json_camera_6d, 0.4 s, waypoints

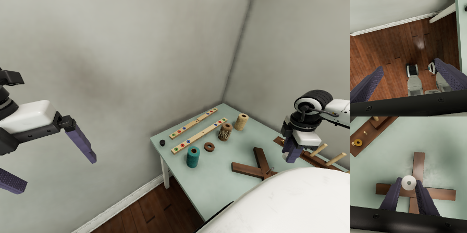R 474 163 489, 26 79 55, -32 61 -73, 35. L -277 128 278, 0 78 63, 87 -31 39, 128. Base. Head -30 39. Camera 572, 0 -78 -63
{"right": {"position": [0.474, 0.163, 0.489], "rotation": [0.912, -0.012, -0.409, -0.317, 0.610, -0.727], "gripper": 0.035}, "left": {"position": [-0.277, 0.128, 0.278], "rotation": [-0.498, -0.547, 0.673, 0.867, -0.315, 0.386], "gripper": 0.128}, "base": [0.000, 0.000, 0.000], "head": [-0.521, 0.684]}

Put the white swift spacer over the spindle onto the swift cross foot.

{"right": {"position": [0.426, 0.197, 0.486], "rotation": [0.898, 0.017, -0.439, -0.364, 0.590, -0.721], "gripper": 0.000}, "left": {"position": [-0.277, 0.128, 0.278], "rotation": [-0.498, -0.547, 0.673, 0.867, -0.315, 0.386], "gripper": 0.128}, "base": [0.000, 0.000, 0.000], "head": [-0.521, 0.684]}
